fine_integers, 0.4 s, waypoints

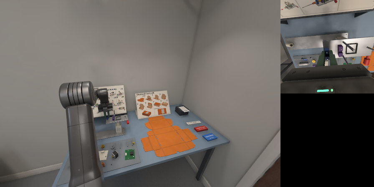R 602 -255 195, 0 0 -100, -42 -91 0, 13. Camera -96 -59 707, 71 -58 -40, -63 -78 0
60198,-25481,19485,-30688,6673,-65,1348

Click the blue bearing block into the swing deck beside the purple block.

60043,-25354,18885,-30692,6542,22,48
